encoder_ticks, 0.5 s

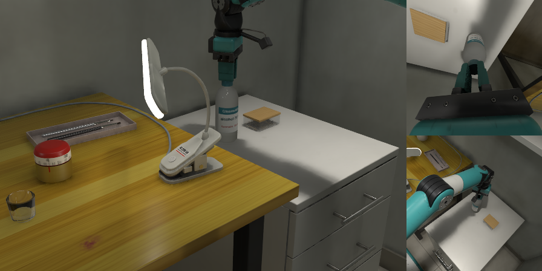R joints -2 66 54 0 60 152, 849 -72 180, 0 0 -100, -50 86 0, 16. Torso joints 580. Camera -65 829 588, 68 -61 -41, -67 -75 0
2020,2800,2658,2045,2736,3782,16,580

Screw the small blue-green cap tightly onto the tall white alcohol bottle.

2020,2833,2650,2045,2728,3872,16,578
